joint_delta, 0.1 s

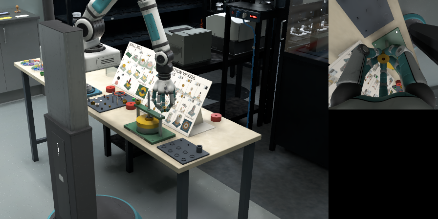R joints 65 33 126 0 20 -159, 234 -366 1024, 0 0 -100, -7 100 0, 24, tips 0 -20 146, 18 -6 146, 12 16 146, -11 17 146, -18 -5 146. Torso joints 902. Base. Camera -989 -1888 1855, 58 72 -40, 78 -62 1

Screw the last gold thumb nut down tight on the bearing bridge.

R494494529502483431485t500512494i484507491m491486492r508485491l516506491 B500500500
